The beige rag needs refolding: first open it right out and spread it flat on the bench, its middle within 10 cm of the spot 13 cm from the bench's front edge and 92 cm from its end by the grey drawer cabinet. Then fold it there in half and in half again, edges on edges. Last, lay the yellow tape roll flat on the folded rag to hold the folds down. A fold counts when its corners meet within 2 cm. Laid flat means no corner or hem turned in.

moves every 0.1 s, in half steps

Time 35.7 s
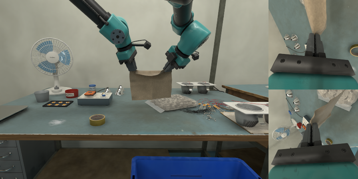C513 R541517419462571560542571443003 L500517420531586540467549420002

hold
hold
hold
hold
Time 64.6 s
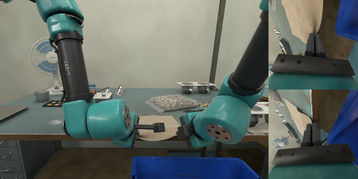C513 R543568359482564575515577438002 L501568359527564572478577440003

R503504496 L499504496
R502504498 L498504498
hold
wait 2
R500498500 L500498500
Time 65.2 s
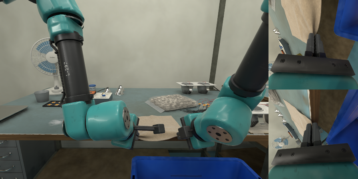C513 R543569358482564575515577438002 L501569358527564572478577440003

R500496502498500500500 L500496500
R500494502 L500494500498500500500
R499492504496500499500 L500492500496498501500
R499488506494500501500 L500488502494498501500
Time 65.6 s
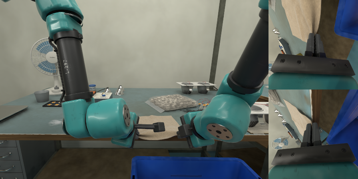C513 R543568359482566573515576436002 L501568358526566571478576438003

R498484508492500500500 L499484504492500498500
R498484510490498500500 L499482504492500500500
R500484512490498500500 L499482504490500500500
R499482514490500500500 L501480506490500500500
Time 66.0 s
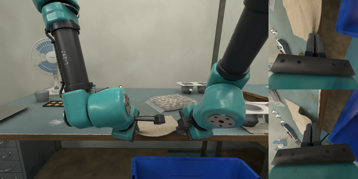C513 R543565360481569569516572432002 L501564359526569567478572434003

R499480514490500500500 L498480510490500500500
R499480516488500500500 L498480510488498500500
R500480518486500499500 L498480512486498499500
R498480518486498499500 L499478514486498499500
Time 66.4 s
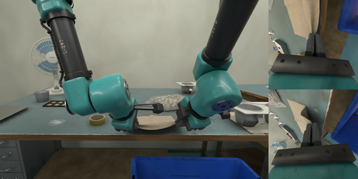C513 R543560364481576562516565426002 L500559361526575560479565427003

R498480520486498499500 L499478516485498501500
R498480520484500499500 L498480518485498501500
R498482520484500499500 L498482520484498499500
R498488522486498499500 L498484522486498499500
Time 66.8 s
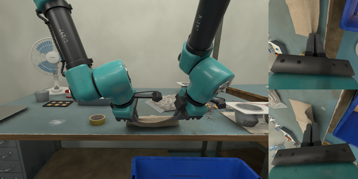C513 R542555369480582553517556419002 L500555365525582552480557420003

R496492522486498499500 L495488524485498501500
R496494522484498499500 L496492522484498501500
R499496524484498499500 L498494522484498499500
R499498526482498498500 L499496524484498499500
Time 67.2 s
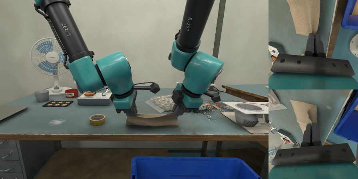C513 R542554374480588543519546413002 L499553370525587542481547414003

R496498528482498498500 L499498526482498498500
R499498526484498499500 L499496526482498498500
R498500528484498499500 L497496526484498499500
R498500528484498499500 L497498526484496501500
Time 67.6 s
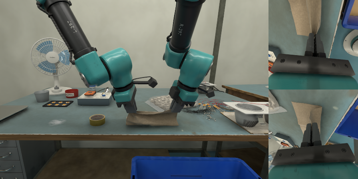C513 R541553380480593531521535408002 L499552376525592531483535408003

R499502526482498498500 L497500526484496501500
R500502522484498499500 L497502524486498499500
R495506524486498499500 L497504526486498499500
R498510522486498497500 L498508522486498499500
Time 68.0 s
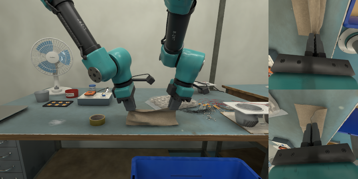C513 R541554384480596520522524406002 L498553381525594521485526405003

R500512520486498497500 L500510520486498499500
R498510518488498500500 L498512518488498500500
R499510514490498500500 L499512514490498500500
R498508512492500498500 L500508512492498500500
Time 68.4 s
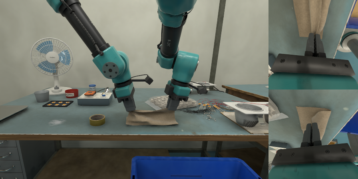C513 R541556389480598510524514404002 L498555385526596511486515402003

R498508508492500498500 L500506510494500501500
R499504506 L499506506496500501500
R499504504498498500500 L500504502
L500502502
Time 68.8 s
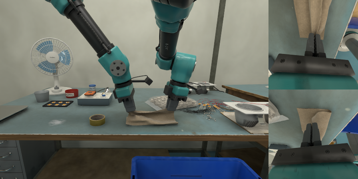C513 R541557390481598506524511404002 L498556387526596508487512402003

hold
L500500500
R500500500
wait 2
R500498498 L500498498
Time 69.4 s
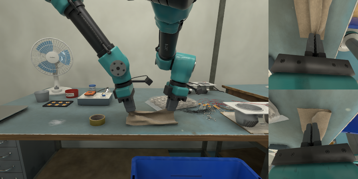C513 R540558390481598506525510404002 L498557387525596508487512402003

R501498496502500500500 L501496494502500500500
R501496494504502501500 L502494490506500501500
R500494490506502501500 L501494486508500500500
R500490488510500502500 L502494482510500500500
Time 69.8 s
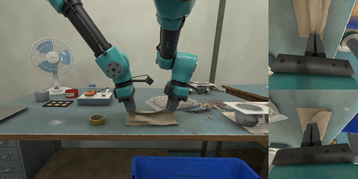C513 R540557389481598509524513404002 L499555385525596512487516402003

R501488484512500500500 L503494476512500500500
R502490482512500500500 L503494474512502500500
R502492480512500500500 L501496474512502500500
R502496478512502502500 L503500474514500501500
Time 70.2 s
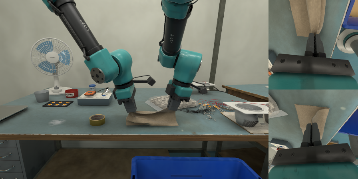C513 R541555385480596518524522405002 L499554380524595521486525404003

R503498476514502503500 L504504472516500501500
R503498476514502501500 L504506472516502501500
R501498476514500501500 L504508472516502499500
R501498476514500501500 L504512472515502499500
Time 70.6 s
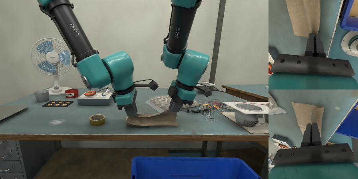C513 R541554380480594528523532408002 L500555374524592532485536408003

R502500478514502501500 L503514474512502500500
R502498480512502502500 L502512480512502500500
R501500486508500502500 L501510486510502500500
R502500490506500501500 L500508490506500501500
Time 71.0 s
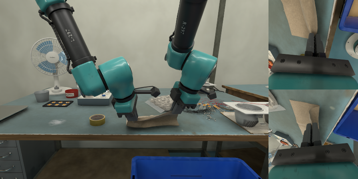C513 R541554376479591535521540411002 L500558369524589539484544412003

R501500494 L499504494
hold
L500500500
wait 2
R500500502 L500500502
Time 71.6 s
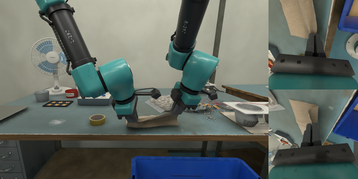C513 R542554375479590537521541411002 L500558368524588541484545412003

R499500504 L499500504
R499502506496500499500 L499498506496500499500
R500502510494500499500 L500496510494500499500
R499500514492500498500 L499496514492500498500
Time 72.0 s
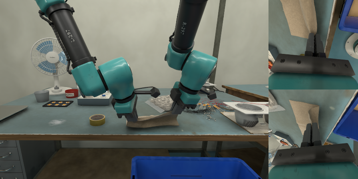C513 R541554377479591535521539410002 L500558370524589539484543411003

R499500516490500498500 L499498516490500500500
R498500520490500498500 L498498518490500500500
R500502522490500500500 L498498518490500500500
R500502522488500500500 L496498522488500500500
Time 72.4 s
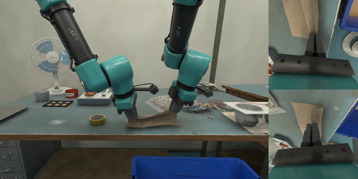C513 R541554380480594529522533408002 L500558373524591533484537408003

R498502520488500500500 L496500522486500499500
R498504520488500500500 L498500522486500499500
R500506520486500499500 L500502520486500499500
R498508520486500499500 L498504520486498499500
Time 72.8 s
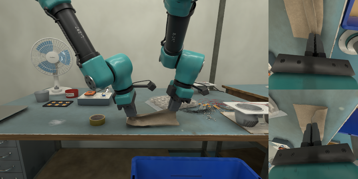C513 R541555385480596518522522405002 L499558378525594522484526405003

R498510520488498498500 L498504520486498499500
R498510518488498498500 L498504520488500500500
R499512516486500499500 L498506518488500500500
R499512516488500500500 L498508518488500500500
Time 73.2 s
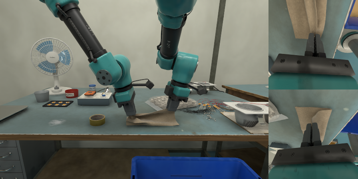C513 R541557389481598508523513403002 L499559383526596512485516402003

R497514516488500498500 L499508514488500500500
R497514514490500498500 L497508514489500502500
R498514512490500498500 L498510512492500500500
R500512508492500500500 L498510508492500500500
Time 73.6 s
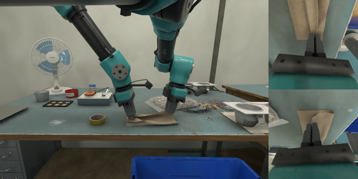C513 R540560392482598501523505403002 L498561386526596504485509402003

R498510508494500501500 L499508506494500501500
R501508504 L501506504496500501500
R500504502498500500500 L499504504
L500502502498500500500
